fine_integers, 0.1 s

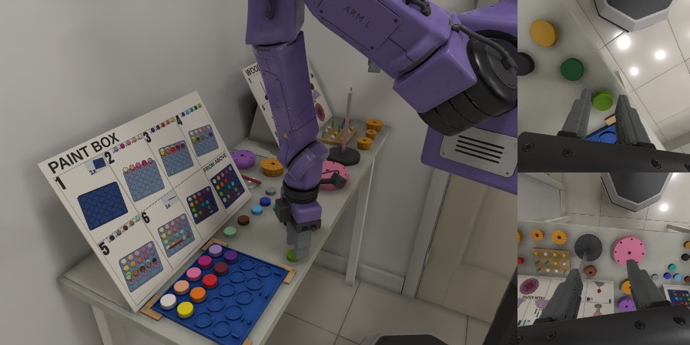R 384 -127 1089, 0 0 -100, -50 87 0, 60. L 287 286 813, 0 0 -100, -87 50 0, 34. Base. Camera -70 778 1335, 60 -63 -50, -73 -69 0
38384,-12652,108907,-8098,30321,45,5972,28739,28601,81284,15688,-27211,12,3362,0,0,0

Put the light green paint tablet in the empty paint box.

38418,-12682,108886,-8100,30325,49,5972,28681,28674,80973,15692,-27205,0,3362,2,-9,-1
